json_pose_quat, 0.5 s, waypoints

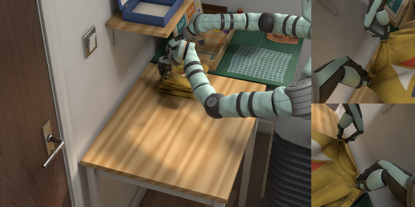R 725 -108 90, 16 2 -99, 78 61 14, 0, tips 14 31 105, 19 41 105, 4 38 105. L 696 31 89, 13 2 -99, -96 24 -13, 0, tips 14 -29 106, 19 -42 105, 7 -41 107. Base. Camera -100 1563 1268, 38 -69 -61, -88 -47 -1
{"right": {"position": [0.725, -0.108, 0.090], "rotation": [0.068, 0.439, 0.895, 0.044], "gripper": 0.000, "thumb": [0.014, 0.031, 0.105], "index": [0.019, 0.041, 0.105], "middle": [0.004, 0.038, 0.105]}, "left": {"position": [0.696, 0.031, 0.089], "rotation": [0.059, -0.617, 0.784, -0.034], "gripper": 0.000, "thumb": [0.014, -0.029, 0.106], "index": [0.019, -0.042, 0.105], "middle": [0.007, -0.041, 0.107]}, "base": [0.000, 0.000, 0.000]}

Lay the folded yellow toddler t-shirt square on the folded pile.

{"right": {"position": [0.730, -0.106, 0.078], "rotation": [0.059, 0.481, 0.874, 0.042], "thumb": [0.015, 0.053, 0.096], "index": [0.016, 0.027, 0.099], "middle": [0.004, 0.034, 0.102]}, "left": {"position": [0.702, 0.030, 0.077], "rotation": [0.046, -0.637, 0.769, -0.030], "thumb": [0.015, -0.054, 0.096], "index": [0.016, -0.028, 0.099], "middle": [0.004, -0.031, 0.101]}}
